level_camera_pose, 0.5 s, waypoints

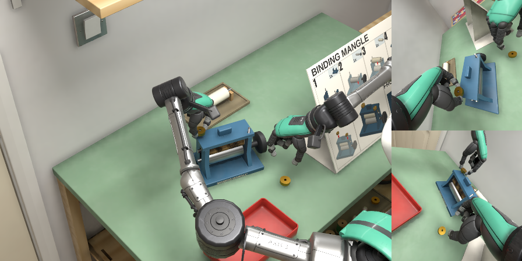R 228 1045 974, 0 100 0, -86 0 51, 26, tips 15 18 125, 16 75 126, 6 44 74, -10 40 66, -21 39 59. L 17 1010 1032, 0 100 1, -54 0 -84, 10, tips 12 -29 124, 19 -64 126, 7 -44 63, -10 -42 56, -22 -42 51. Base. Camera 1967, 0 70 71, 100 -1 0
R557761494500600500414500551026t500500500i500500500m500500500r500500500l500500500 L504752508500600501446500416010t500500500i500500500m500500500r500500500l500500500 B500500500

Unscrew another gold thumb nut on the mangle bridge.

R557761493r500500499 L504752508500600501466500406000t506476492i501525490
